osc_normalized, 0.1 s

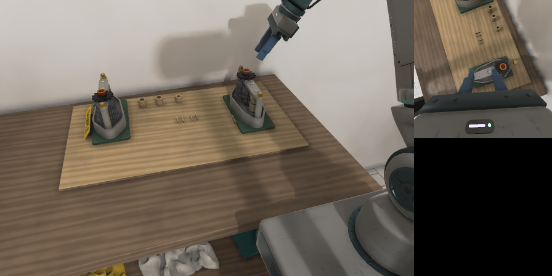R 622 35 245, 14 48 -87, 96 -29 0, 40. Base. Camera -132 403 613, 74 -20 -64, -27 -96 -1

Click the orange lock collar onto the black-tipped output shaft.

done
